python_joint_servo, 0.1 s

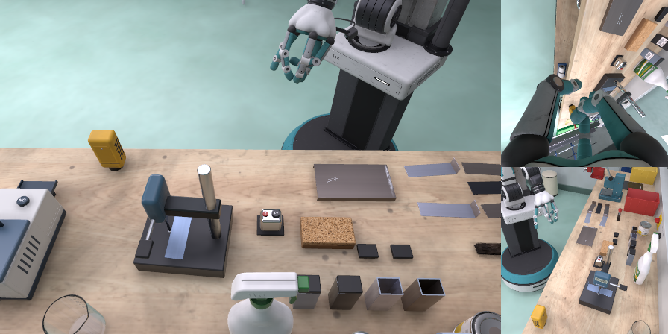R joints -9 -10 117 5 42 1, 559 93 191, 51 14 -85, 85 4 52, 20, tips 0 -21 147, -18 6 112, 9 14 147, -9 13 147, -85 -28 147. Torso joints 510. Camera 1090 499 687, -42 -45 -78, -72 69 -1
arm.servo_j([-0.153, -0.181, 2.039, 0.091, 0.726, 0.026])
arm.gripper.move(0.020)
arm.move_thumb(0.000, -0.021, 0.147)
arm.move_index(-0.018, 0.006, 0.112)
arm.move_middle(0.009, 0.014, 0.147)
arm.move_ring(-0.009, 0.013, 0.147)
arm.move_little(-0.085, -0.028, 0.147)
torso.move(0.510)

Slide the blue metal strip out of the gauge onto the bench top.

arm.servo_j([-0.207, -0.084, 1.991, -0.219, 0.605, 0.161])
arm.gripper.move(0.019)
arm.move_index(-0.021, 0.007, 0.104)
arm.move_middle(0.009, 0.013, 0.147)
